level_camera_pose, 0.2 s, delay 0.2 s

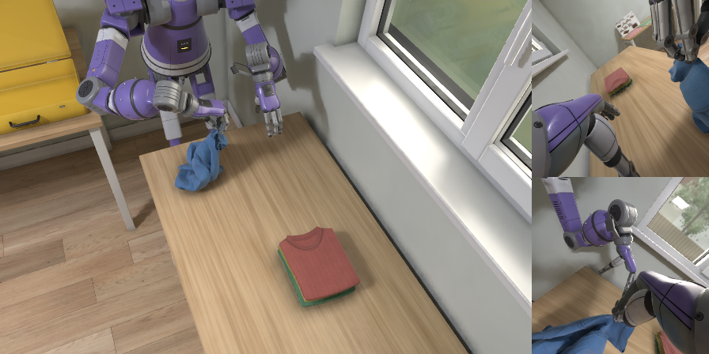R -118 971 995, 18 98 6, 91 -19 37, 0, tips 15 43 124, 22 51 126, 5 51 126, -13 47 121. L 30 1027 1080, 0 100 0, -40 0 92, 96, tips 15 12 123, 21 -106 124, 4 -106 125, -13 -107 122. Base. Camera 2013, 3 77 63, 100 -3 0
R470743499518598506591481537000t500500500i500500500m500500500r500500500 L508757520500600500460500592096t500500500i500500500m500500500r500500500 B500500500

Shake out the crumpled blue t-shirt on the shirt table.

R468726498529596499595472512000t506537478i496477488m500487493
